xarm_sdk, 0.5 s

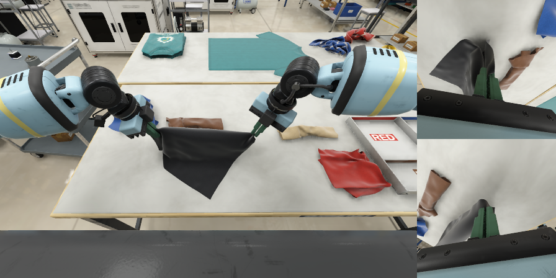R 505 -155 958, 8 22 -97, -57 -79 -22, 3. L 504 173 952, 17 -29 -94, 99 5 16, 3. Base. Head 0 52. Camera 162 0 1359, 62 0 -79, 0 -100 0
right.set_servo_cartesian([505.4, -155.0, 957.7, -167.0, 3.8, -35.3])
right.set_gripper_position(19)
left.set_servo_cartesian([503.8, 172.7, 952.3, 170.4, 17.3, 90.0])
left.set_gripper_position(20)
base.move(0.0, 0.0, 0.0)
head.move(0.0, 52.0)

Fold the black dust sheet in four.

right.set_servo_cartesian([561.8, -153.5, 885.6, -164.7, 0.4, -36.1])
right.set_gripper_position(42)
left.set_servo_cartesian([560.8, 172.4, 882.5, 166.6, 17.2, 89.8])
left.set_gripper_position(8)
head.move(-0.1, 52.0)
